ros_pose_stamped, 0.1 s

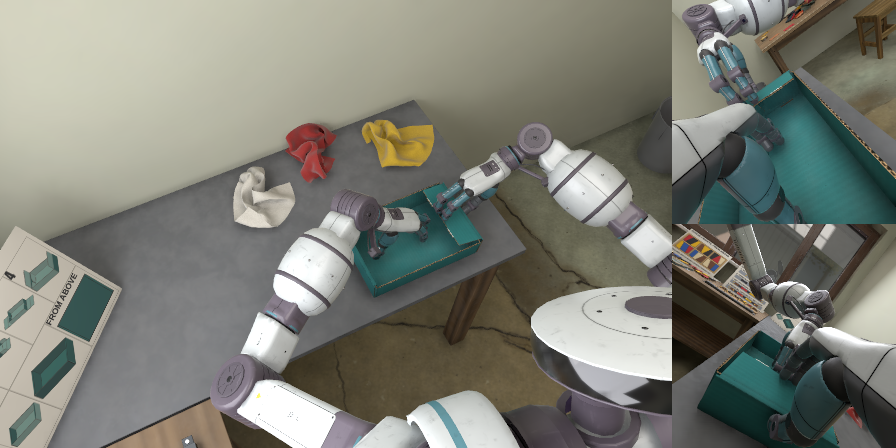R 692 -121 816, -5 45 -89, -12 88 45, 56, tips 21 23 152, 30 98 155, 6 102 155. L 673 37 760, 1 -2 -100, -13 99 -2, 111, tips 21 9 153, 30 -123 155, 6 -123 153. Base. Camera 47 354 2007, 51 -12 -85, -29 -96 -4
right_pose: {position: {x: 0.6922, y: -0.1209, z: 0.8161}, orientation: {x: 0.066, y: -0.970, z: -0.232, w: 0.012}}
right_gripper: {position: 0.0560}
right_thumb: {thumb_x: 0.0212, thumb_y: 0.0235, thumb_z: 0.1525}
right_index: {index_x: 0.0301, index_y: 0.0980, index_z: 0.1547}
right_middle: {middle_x: 0.0058, middle_y: 0.1017, middle_z: 0.1551}
left_pose: {position: {x: 0.6729, y: 0.0368, z: 0.7604}, orientation: {x: -0.067, y: 0.998, z: -0.008, w: 0.003}}
left_gripper: {position: 0.1109}
left_thumb: {thumb_x: 0.0208, thumb_y: 0.0085, thumb_z: 0.1533}
left_index: {index_x: 0.0296, index_y: -0.1226, index_z: 0.1548}
left_middle: {middle_x: 0.0056, middle_y: -0.1230, middle_z: 0.1530}
base: {forward: 0.0000, left: 0.0000, turn_left: 0.000}

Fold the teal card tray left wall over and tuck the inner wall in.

right_pose: {position: {x: 0.6929, y: -0.1179, z: 0.8076}, orientation: {x: 0.066, y: -0.976, z: -0.206, w: 0.015}}
right_gripper: {position: 0.0405}
right_thumb: {thumb_x: 0.0234, thumb_y: 0.0467, thumb_z: 0.1479}
right_index: {index_x: 0.0299, index_y: 0.0790, index_z: 0.1510}
right_middle: {middle_x: 0.0057, middle_y: 0.0897, middle_z: 0.1522}
left_pose: {position: {x: 0.6722, y: 0.0383, z: 0.7475}, orientation: {x: -0.066, y: 0.998, z: 0.002, w: -0.004}}
left_gripper: {position: 0.1089}
left_thumb: {thumb_x: 0.0217, thumb_y: 0.0066, thumb_z: 0.1538}
left_index: {index_x: 0.0296, index_y: -0.1225, index_z: 0.1548}
left_middle: {middle_x: 0.0059, middle_y: -0.1227, middle_z: 0.1546}
base: {forward: 0.0000, left: 0.0001, turn_left: 0.000}
